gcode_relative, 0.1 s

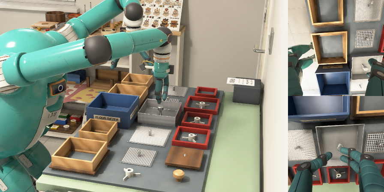R 541 51 93, 0 0 -100, 0 100 0, 19, tips 0 -18 143, 12 18 145, -12 18 145. L 397 188 148, 0 -1 -100, 99 -12 0, 126, tips 0 89 137, 12 -88 138, -12 -88 138. Base. Camera 832 -1354 688, -23 90 -38, 97 25 1

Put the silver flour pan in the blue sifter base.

T1 G91 G1 X0.2 Y0.5 Z-0.5 A0.0 B0.0 C0.0 S32.3
T2 G91 G1 X-0.8 Y2.7 Z-4.0 A0.0 B0.0 C2.0 S126.1
